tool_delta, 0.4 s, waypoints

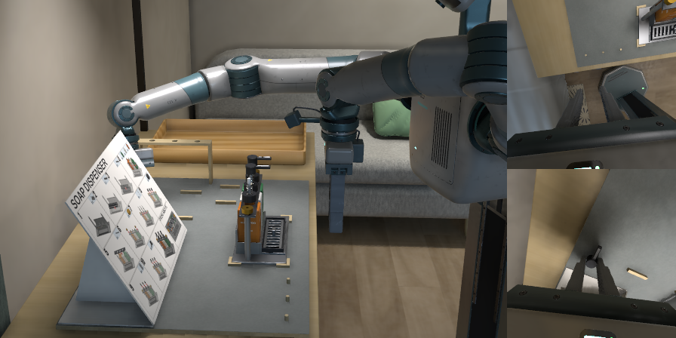R -315 792 1705, 8 96 -28, 97 0 26, 24. L 150 593 1244, 0 100 1, 7 -1 100, 40. Base. Camera 1661, 0 37 93, 100 1 0

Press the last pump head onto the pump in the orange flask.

R516501435501500505476 L500500500 B500500500
